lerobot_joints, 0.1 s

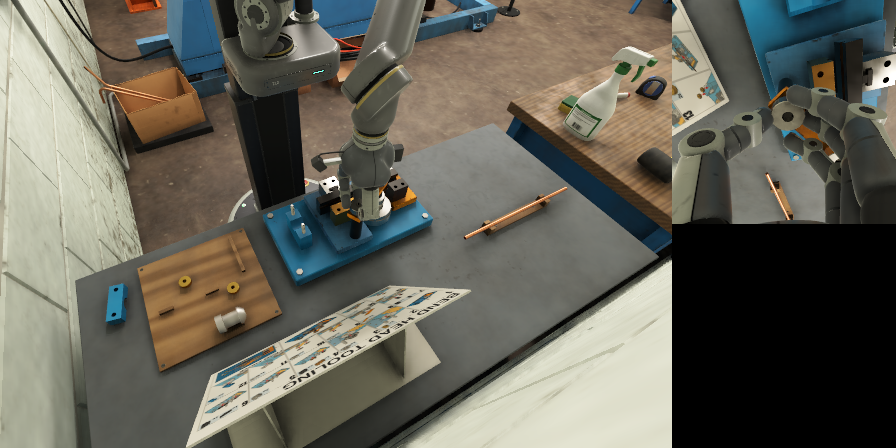R joints -50 56 -74 106 36 81 129, 589 -12 168, 0 0 -100, -96 30 0, 30, tips 0 -24 175, 30 11 174, 0 29 179, -30 11 174. Torso joints 841. Base. Camera 967 -287 729, -51 29 -81, 47 88 2
{"j1.pos": -49.6, "j2.pos": 55.9, "j3.pos": -73.7, "j4.pos": 105.7, "j5.pos": 36.2, "j6.pos": 80.6, "j7.pos": 129.4, "grip.pos": 20, "thumb_x.pos": 0.0, "thumb_y.pos": -23.6, "thumb_z.pos": 175.0, "index_x.pos": 30.3, "index_y.pos": 11.0, "index_z.pos": 173.7, "middle_x.pos": 0.0, "middle_y.pos": 29.4, "middle_z.pos": 178.9, "ring_x.pos": -30.3, "ring_y.pos": 11.2, "ring_z.pos": 173.8, "t1.pos": 840.7, "forward.pos": 0.0, "left.pos": 0.0, "turn_left.pos": 0.0}

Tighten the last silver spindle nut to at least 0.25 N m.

{"j1.pos": -49.8, "j2.pos": 55.9, "j3.pos": -73.8, "j4.pos": 105.9, "j5.pos": 36.3, "j6.pos": 80.5, "j7.pos": 129.7, "grip.pos": 21, "thumb_x.pos": 0.0, "thumb_y.pos": -25.4, "thumb_z.pos": 175.1, "index_x.pos": 30.3, "index_y.pos": 13.0, "index_z.pos": 173.7, "middle_x.pos": 0.0, "middle_y.pos": 31.3, "middle_z.pos": 178.9, "ring_x.pos": -30.3, "ring_y.pos": 13.2, "ring_z.pos": 173.8, "t1.pos": 840.7, "forward.pos": 0.2, "left.pos": 0.0, "turn_left.pos": 0.0}
